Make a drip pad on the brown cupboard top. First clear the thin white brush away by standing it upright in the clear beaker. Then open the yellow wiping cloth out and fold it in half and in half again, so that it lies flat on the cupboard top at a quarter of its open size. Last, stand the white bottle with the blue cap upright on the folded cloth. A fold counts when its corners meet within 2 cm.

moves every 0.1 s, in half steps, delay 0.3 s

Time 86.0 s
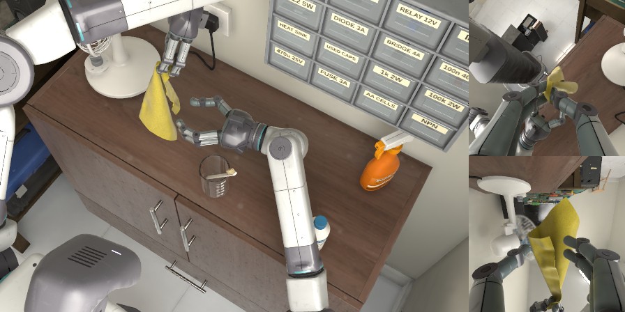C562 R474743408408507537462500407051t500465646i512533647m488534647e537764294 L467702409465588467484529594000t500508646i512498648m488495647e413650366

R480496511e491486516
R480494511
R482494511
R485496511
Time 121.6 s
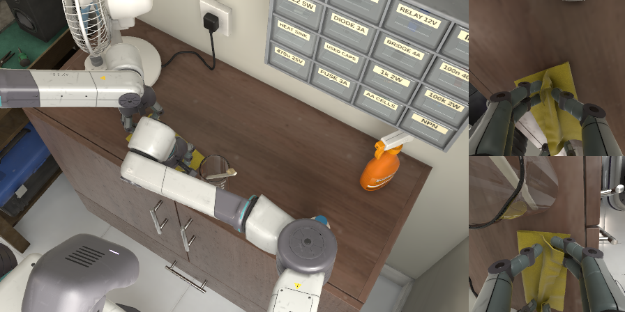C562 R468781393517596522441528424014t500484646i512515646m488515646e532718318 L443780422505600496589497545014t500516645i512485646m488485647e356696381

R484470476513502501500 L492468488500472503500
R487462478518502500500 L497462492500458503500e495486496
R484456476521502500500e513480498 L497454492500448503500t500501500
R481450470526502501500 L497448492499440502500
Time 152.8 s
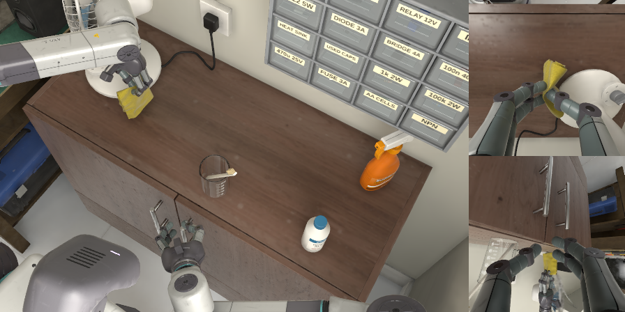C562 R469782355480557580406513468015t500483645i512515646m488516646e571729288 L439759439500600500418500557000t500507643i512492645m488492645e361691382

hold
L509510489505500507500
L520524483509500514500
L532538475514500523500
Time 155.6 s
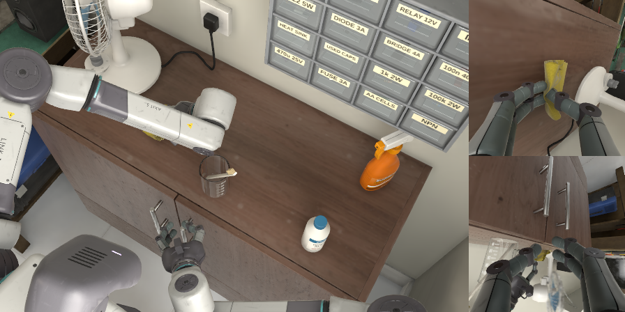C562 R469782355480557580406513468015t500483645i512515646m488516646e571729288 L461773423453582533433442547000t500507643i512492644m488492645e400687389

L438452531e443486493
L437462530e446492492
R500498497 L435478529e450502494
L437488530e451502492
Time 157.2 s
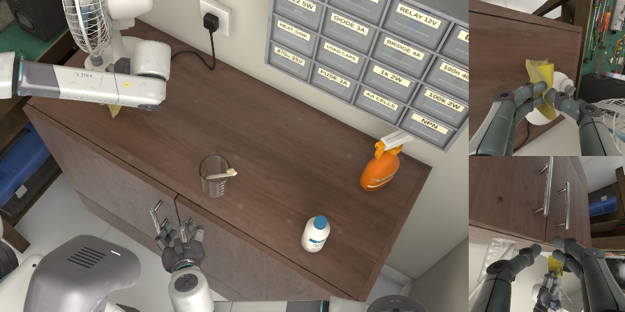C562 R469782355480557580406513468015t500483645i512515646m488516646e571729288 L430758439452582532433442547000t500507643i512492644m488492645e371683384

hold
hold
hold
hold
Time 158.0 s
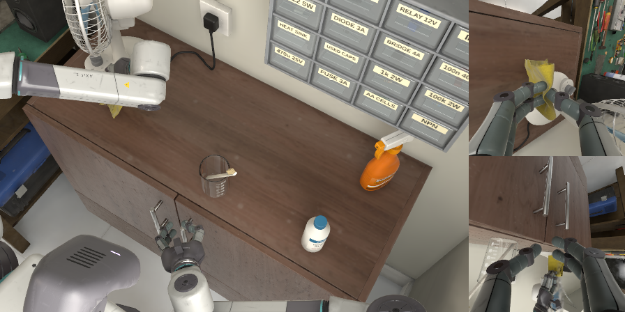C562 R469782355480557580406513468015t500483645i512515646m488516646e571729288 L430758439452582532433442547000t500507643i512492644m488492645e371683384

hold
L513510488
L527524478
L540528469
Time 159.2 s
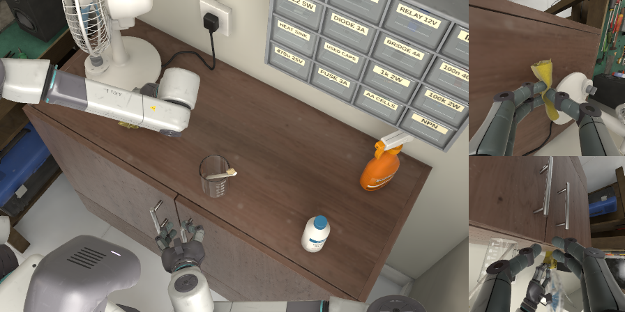C562 R469782355480557580406513468015t500483645i512515646m488516646e571729288 L446770427452582532433442547000t500507643i512492644m488492645e388686388

L532530475e546512503
L531526477
L526522480
L515514486
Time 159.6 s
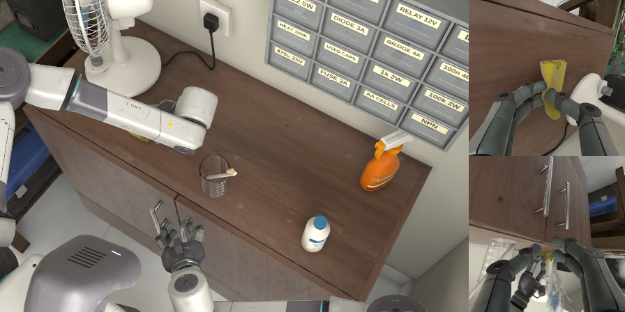C562 R469782355480557580406513468015t500483645i512515646m488516646e571729288 L454778421452582532433442547000t500507643i512492644m488492645e397689389

hold
L500498497
hold
L498492499
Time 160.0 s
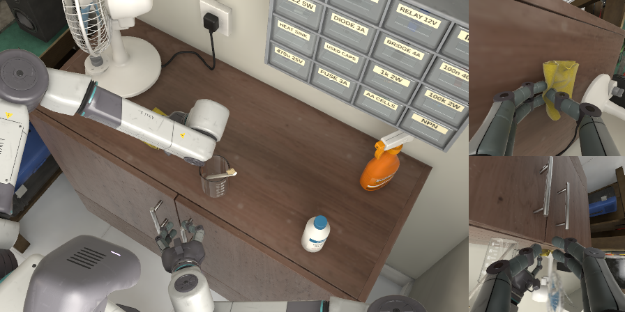C562 R469782355480557580406513468015t500483645i512515646m488516646e571729288 L459783418452582532433442547000t500507643i512492644m488492645e401691390

L497472500
L494448500
L494430500
L493424502e485468493
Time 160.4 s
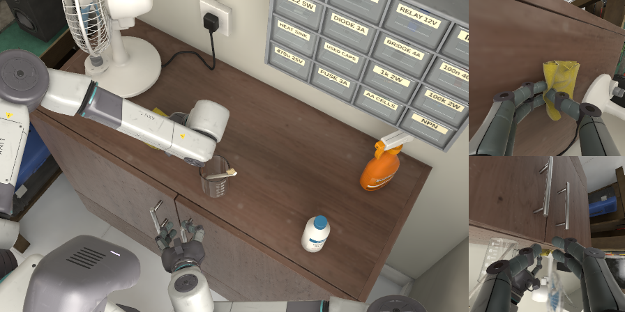C562 R469782355480557580406513468015t500483645i512515646m488516646e571729288 L459782418452582532433442547000t500507643i512492644m488492645e400690390

L492426503e485470493
L492432503e488472492
L488456505
L482474511
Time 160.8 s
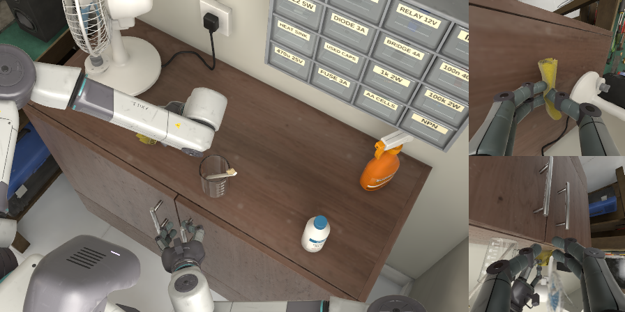C562 R469782355480557580406513468015t500483645i512515646m488516646e571729288 L457768419453582532433442547000t500507643i512492644m488492645e395684388

L477494512
L475504513
L473508516
L471508518
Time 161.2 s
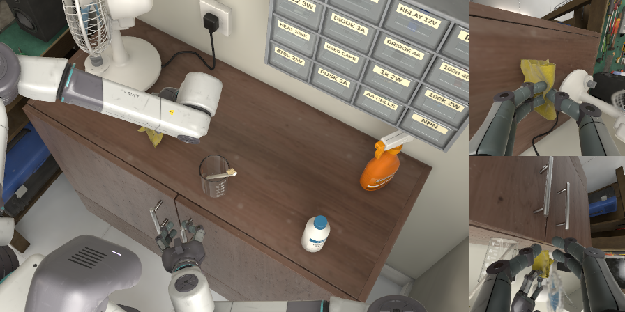C562 R469782355480557580406513468015t500483645i512515646m488516646e571729288 L455761421452582532433442547000t500507643i512492644m488492645e392681387

L470506516
L473502516
L484500510
hold
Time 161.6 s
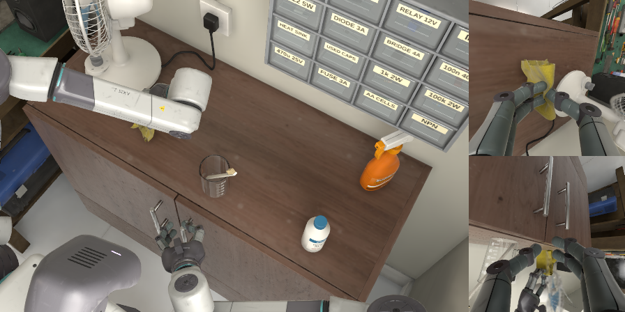C562 R469782355480557580406513468015t500483645i512515646m488516646e571729288 L449763425452582532433442547000t500507643i512492644m488492645e386683387

hold
L500496497
hold
hold
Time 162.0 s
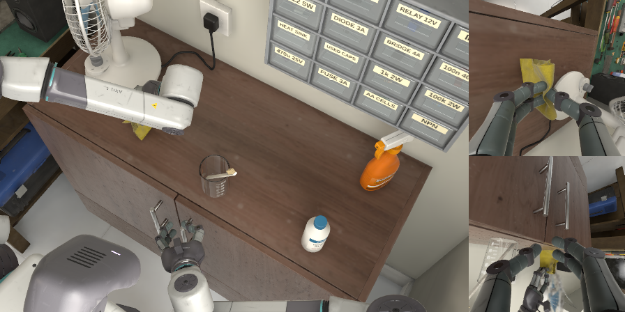C562 R469782355480557580406513468015t500483645i512515646m488516646e571729288 L446763427452582532433442547000t500507643i512492644m488492645e384684387

hold
hold
hold
hold
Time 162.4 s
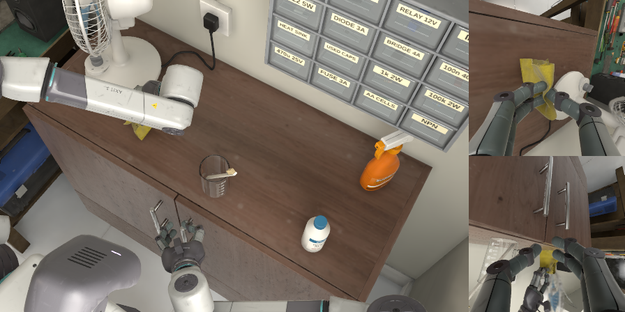C562 R469782355480557580406513468015t500483645i512515646m488516646e571729288 L446763427452582532433442547000t500507643i512492644m488492645e384684387

hold
L492500503
L482504508e493500499
L477506512
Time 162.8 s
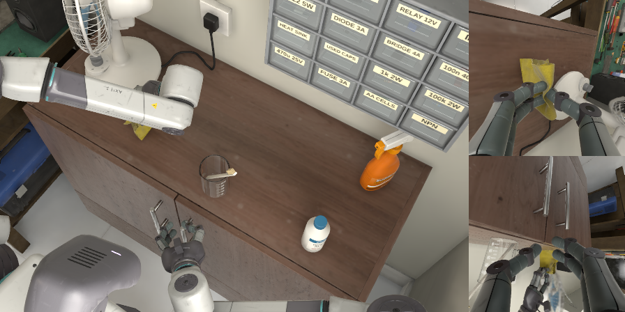C562 R469782355480557580406513468015t500483645i512515646m488516646e571729288 L446763427452582532433442547000t500507643i512492644m488492645e384684387

L480504511
L486502507
hold
hold
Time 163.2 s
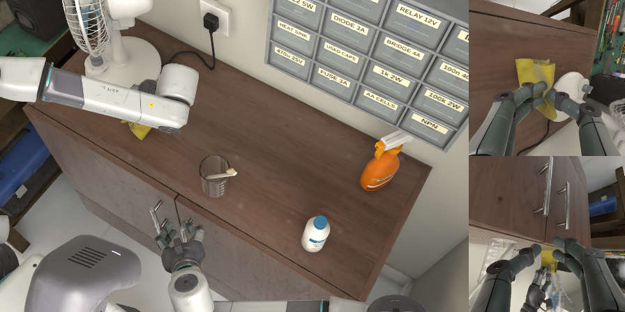C562 R469782355480557580406513468015t500483645i512515646m488516646e571729288 L442765429452582532433442547000t500507643i512492644m488492645e382684387

hold
hold
hold
hold
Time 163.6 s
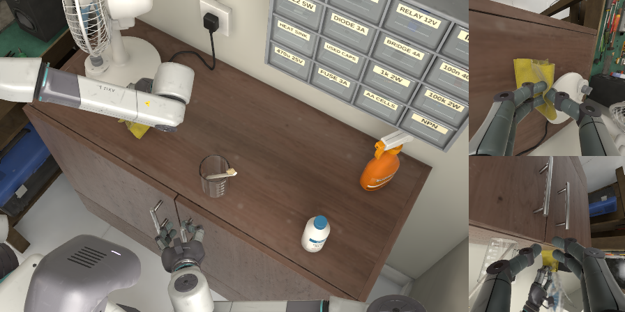C562 R469782355480557580406513468015t500483645i512515646m488516646e571729288 L441765430452582532433442547000t500507643i512492644m488492645e381684387

hold
hold
L511500491
L520504483
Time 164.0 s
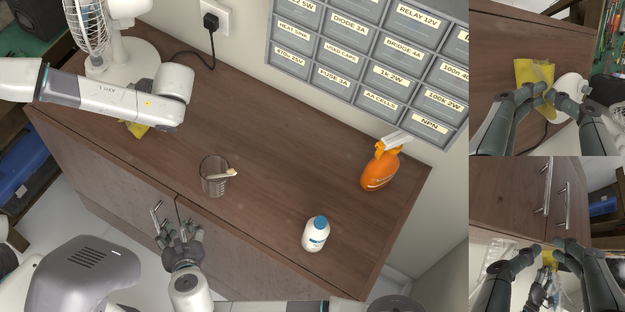C562 R469782355480557580406513468015t500483645i512515646m488516646e571729288 L441765430452582532433442547000t500507643i512492644m488492645e381684387

L527506478
L526506480
L524510481498500496500
L520514483494500492500
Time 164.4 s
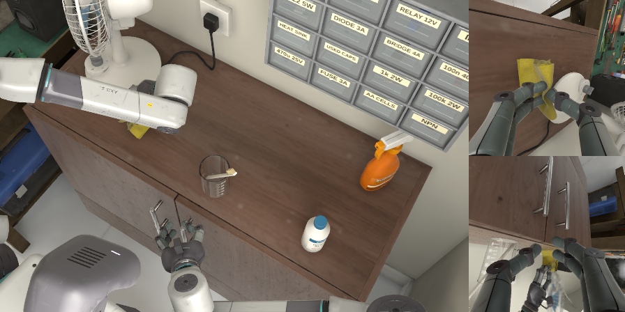C562 R469782355480557580406513468015t500483645i512515646m488516646e571729288 L444766428452582532433442547000t500507643i512492644m488492645e384685388

L517514483494500489500
L513512488494500489500
L508506491
hold
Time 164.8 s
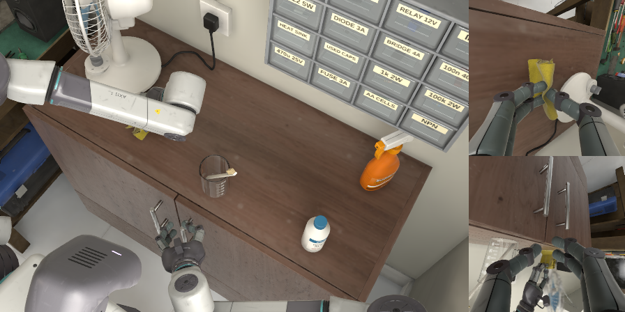C562 R469782355480557580406513468015t500483645i512515646m488516646e571729288 L449769424455584530431446548000t500507643i512492644m488492645e386686388

hold
hold
hold
Rt500494500i500506500m500506500
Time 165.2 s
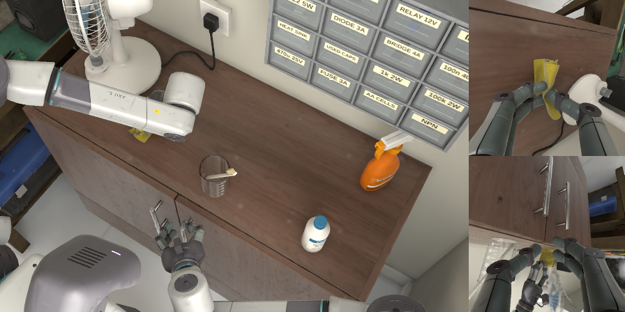C562 R469782355480557580406513468015t500483645i512515646m488516646e571729288 L450771423458586528429450549000t500507643i512492644m488492645e385687388

Rt500489500i500512500m500511500
Rt500484500i500516500m500516500
Rt500485500i500516500m500516500
hold
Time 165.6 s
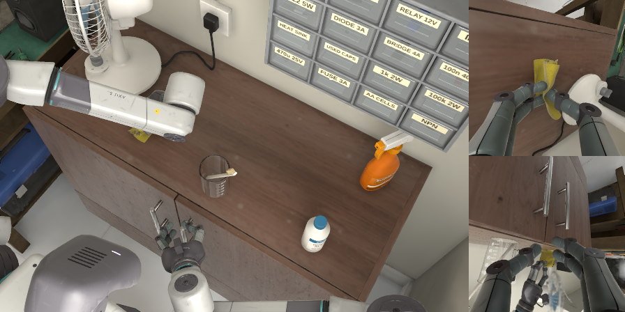C562 R469782355480557580406513468017t500482645i512516646m488517647e571729288 L450771423458586528429450549000t500507643i512492644m488492645e385687388

hold
Ri500502500m500502500
hold
hold
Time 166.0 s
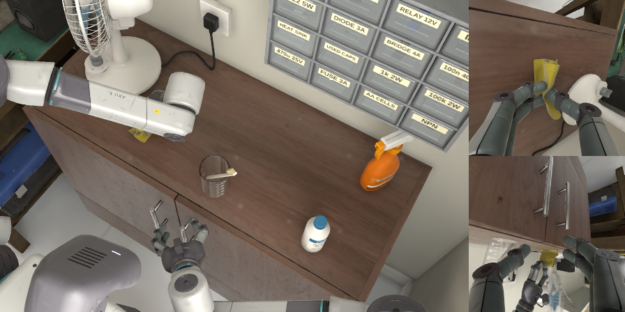C562 R469782355480557580406513468053t500464645i512535646m488535647e571729288 L450771423458586528429450549000t500507643i512492644m488492645e385687388

hold
L498502499497500495500e500500500
L497506500492500488500
L496512502487500481500
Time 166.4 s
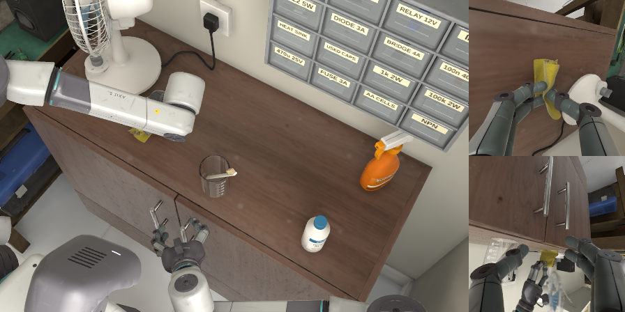C562 R469782355480557580406513468055t500463645i512536646m488536647e571729288 L450771423458586528429450549000t500507643i512492644m488492645e385687388

L494516500483500477500
L494518500484500476500
L496514502486500477500
L496510499489500482500
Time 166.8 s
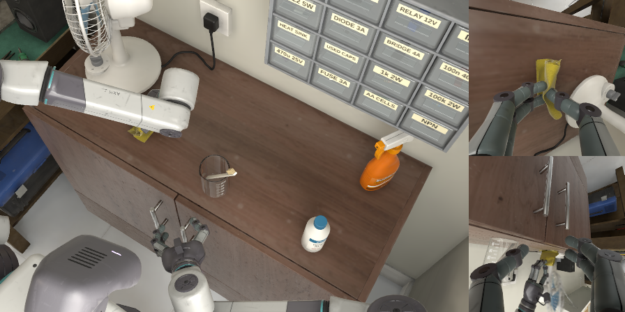C562 R469782355480557580406513468055t500463645i512536646m488536647e571729288 L450773424467592522425460552000t500507643i512492644m488492645e379689388

L497506500492500488500
L500500497495500493500
L500498497
hold
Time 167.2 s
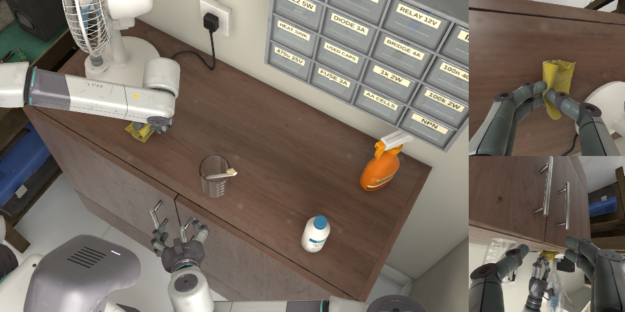C562 R469782355480557580406513468055t500463645i512536646m488536647e571729288 L449777424481597513420477555000t500507643i512492644m488492645e372692387

hold
L490500502497500497500
L479504509495500493500
L474508512495500493500e477504493
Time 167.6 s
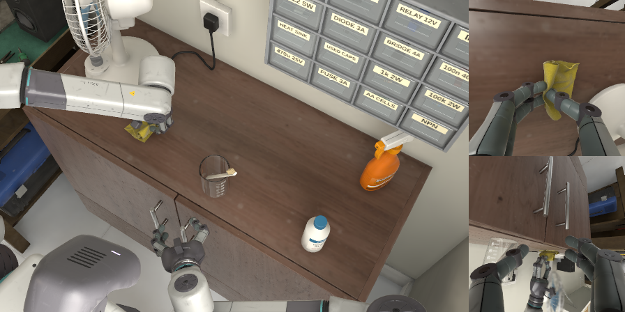C562 R469782355480557580406513468055t500463645i512536646m488536647e571729288 L449777424483598512420479556000t500507643i512492644m488492645e371692387

L474508512495500493500
L478506510497500492500
L478506507495500493500
L486502504497500495500
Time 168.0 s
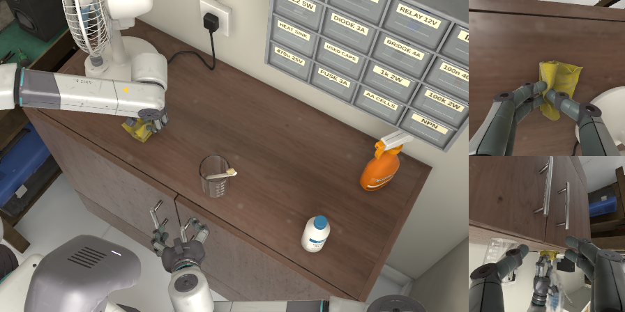C562 R469782355480557580406513468055t500463645i512536646m488536647e571729288 L445779426487599508419484556000t500507643i512492644m488492645e366693385

hold
hold
hold
hold
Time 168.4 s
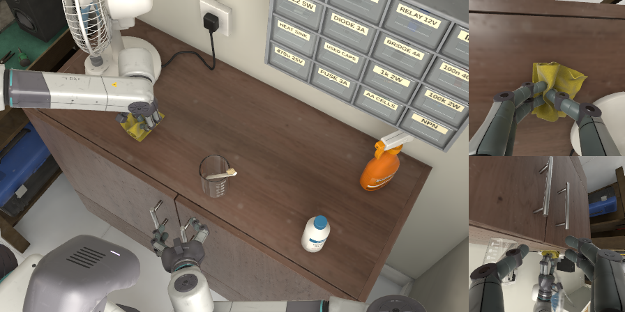C562 R469782355480557580406513468055t500463645i512536646m488536647e571729288 L442781428491599506418490557000t500507643i512492644m488492645e363695384

L498496499498500499500i500502500
L497496500497500497500t500500501i500500501m500501500
L496496502497500495500t500509502i500493502m500493502
L494496500495500493500t500508502i500494501m500494502
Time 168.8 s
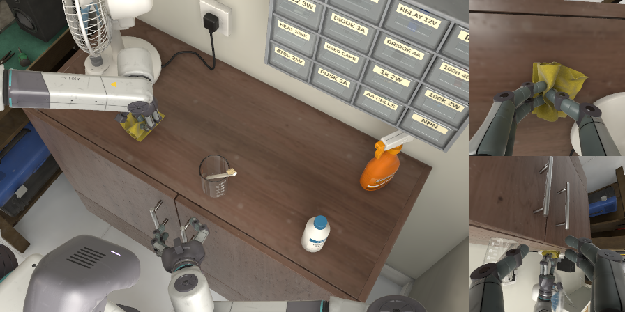C562 R469782355480557580406513468055t500463645i512536646m488536647e571729288 L442781428491599506418489557000t500507643i512492644m488492645e363695384

L493494502495500493500t500512502i500489501m500489502
L495494503495500493500t500504501i500496501m500496501
L496496502497500492500t500507500i500493500m500493500
L494496500497500492500t500502500i500498500m500498500
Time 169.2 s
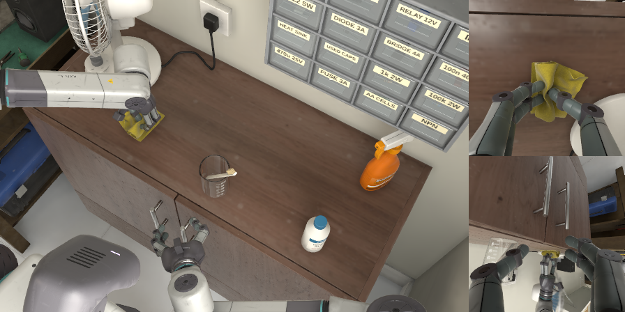C562 R469782355480557580406513468055t500463645i512536646m488536647e571729288 L441781428495600503418495557010t500514645i512487646m488487646e360696383

L496496499495500493500t500507500i500493500m500493500
L497496500t500511500i500489500m500489500
Lt500513500i500487500m500487500
hold
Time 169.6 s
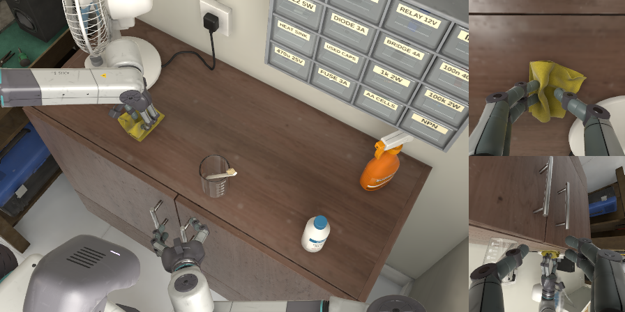C562 R469782355480557580406513468055t500463645i512536646m488536647e571729288 L440780429501600500418501557023t500521645i512481647m488481647e358697382

hold
hold
L505498494503500505500
L509500492508500512500
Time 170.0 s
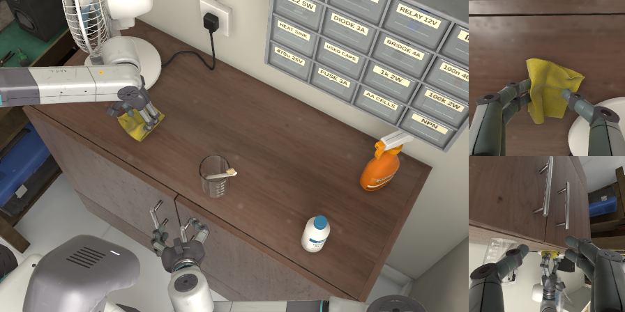C562 R469782355480557580406513468055t500463645i512536646m488536647e571729288 L440780429502600498418502557048t500533645i512468647m488468647e358697382

L509504492509500514500
L507504492509500511500
L500504497505500507500
L493504502
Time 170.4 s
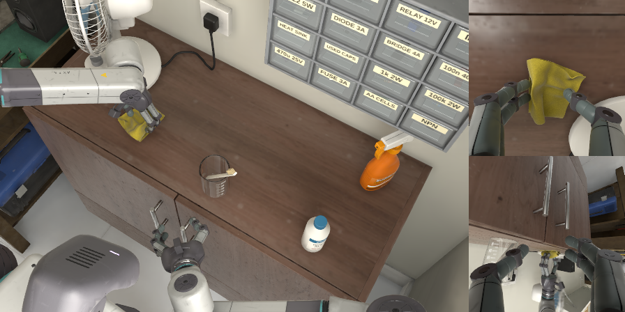C562 R469782355480557580406513468055t500463645i512536646m488536647e571729288 L441781429496600502418496557050t500534645i512467647m488467647e361696383

L486502507
L483500507500500497500e498496499
L489500504495500493500e493498496
L497500500494500489500
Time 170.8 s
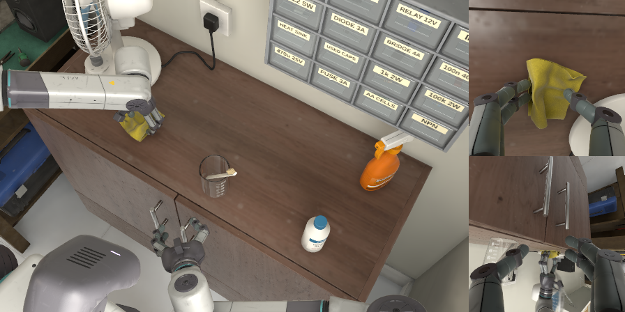C562 R469782355480557580406513468055t500463645i512536646m488536647e571729288 L440783429492600504418491557050t500534645i512467647m488467647e361697384

L498504499492500488500
L500502500494500489500
L498500499495500493500
hold
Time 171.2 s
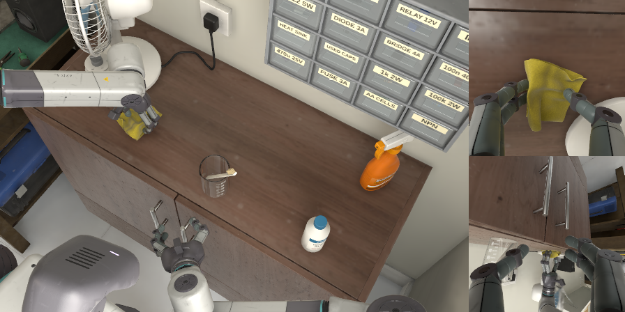C562 R469782355480557580406513468055t500463645i512536646m488536647e571729288 L438783430498600501418497557050t500534645i512467647m488467647e359697383

hold
L504500495t500503500i500497500m500497500
L505500494
L507500492t500507500i500495500m500495500
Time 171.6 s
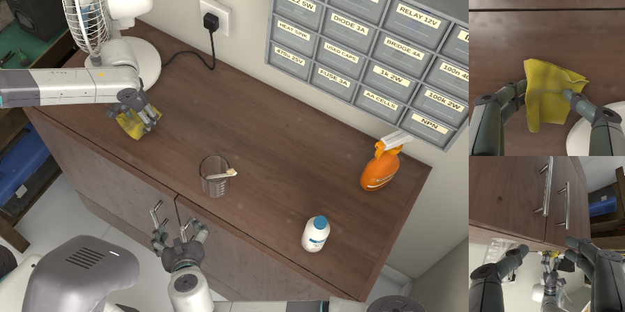C562 R469782355480557580406513468055t500463645i512536646m488536647e571729288 L438784430502600498418502557050t500534645i512467647m488467647e358698382

L507500492t500504501i500498500m500497500
L507498492t500508501i500494500m500494500
L507498492i500497500m500497500
L507500492t500510500i500493500m500494500
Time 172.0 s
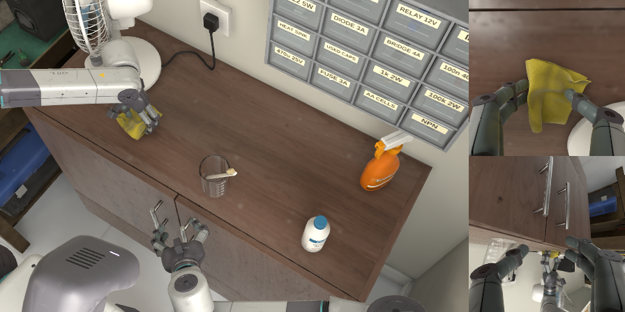C562 R469782355480557580406513468055t500463645i512536646m488536647e571729288 L439784430502600498418502557056t500537645i512464647m488464647e358698382

L507500492t500507500i500497500m500497500
L505500494t500510499i500493500m500493500
L505500494t500507499i500496500m500495500
L505500494500500500500t500509499i500493500m500493500
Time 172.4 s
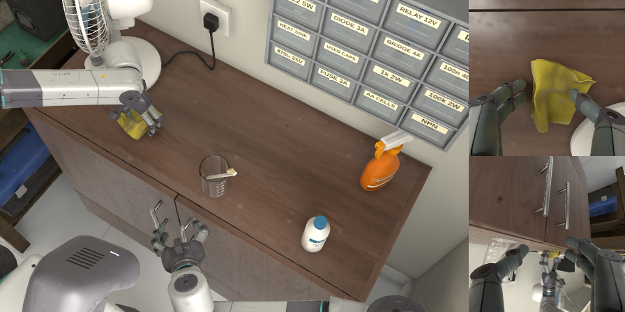C562 R469782355480557580406513468055t500463645i512536646m488536647e571729288 L440784429502600498418502557070t500546646i512458647m488459647e359698383

L507498492t500505500i500496500m500496500
L505498491t500507500i500494500m500494500
L505498491t500503500i500497500m500497500
L505498494500500500500t500506500i500494500m500494500
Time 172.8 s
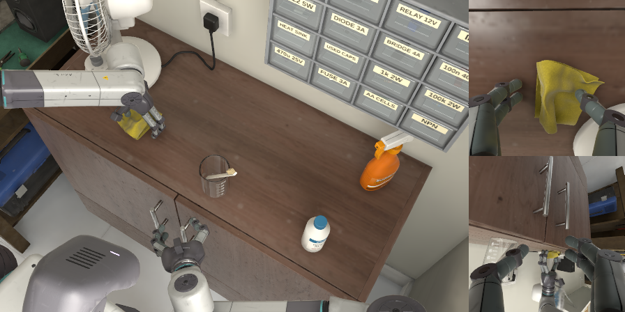C562 R469782355480557580406513468055t500463645i512536646m488536647e571729288 L441784428501600498418502557083t500554645i512453647m488453647e360698383

L505498494t500502500i500497500m500497500
L505496494t500505500i500494500m500494500
L507496492t500501500i500497500m500497500
L507498492t500505499i500493499m500493499
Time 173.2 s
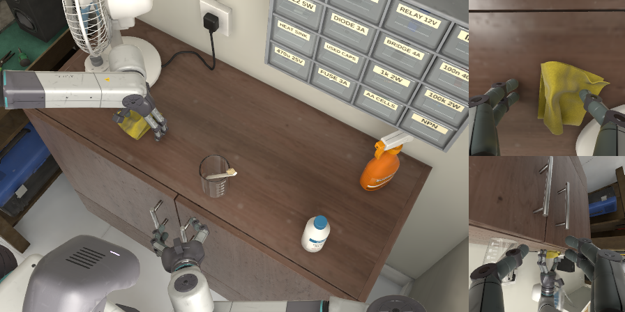C562 R469782355480557580406513468055t500463645i512536646m488536647e571729288 L443784427501600499418502557097t500561645i512447647m488447647e360698383

L507498492t500501500i500497500m500497500
L507496492502500501500t500506499i500493500m500493500
L507496492t500502500i500498500m500498500
L507496495t500506500i500494500m500494500
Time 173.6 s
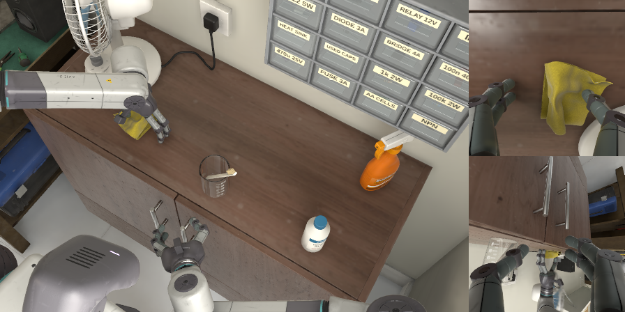C562 R469782355480557580406513468055t500463645i512536646m488536647e571729288 L444784426501600499418502557107t500565644i512441647m488441647e361698384

L507498495t500499501i500498500m500498500
L505496494t500503501i500493500m500493500
L505496494t500498501i500498500m500498500
L505496494t500504501i500494500m500494500
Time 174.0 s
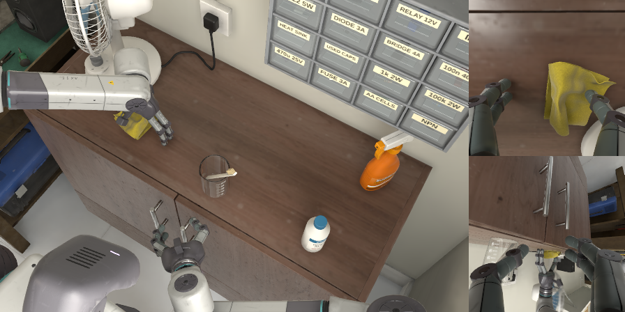C562 R469782355480557580406513468055t500463645i512536646m488536647e571729288 L445784426500600499418501557118t500570644i512435647m488435647e362697384

L505498494
Lt500504500
L501498496t500502500i500499500
hold
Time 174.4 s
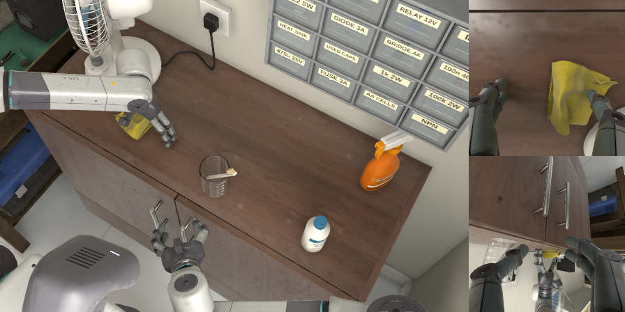C562 R469782355480557580406513468055t500463645i512536646m488536647e571729288 L446784425500600499418501557126t500572645i512429647m488429647e362697384

hold
L498498499t500497500i500503500m500502500
L496500502t500495502i500504501m500503501
L489500504500500500500t500482505i500513504m500513504
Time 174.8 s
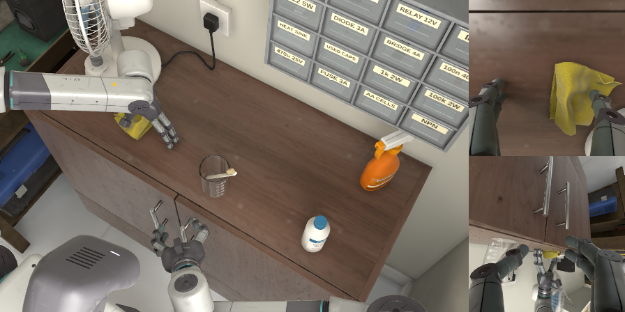C562 R469782355480557580406513468055t500463645i512536646m488536647e571729288 L446784425500600499418501557126t500576645i512427647m488427647e363697384

L483498504t500495500i500503500m500503500
L482500503i500502499m500501499e494498498
L482502503t500500498m500498498
L480500504t500498499i500501498m500501498
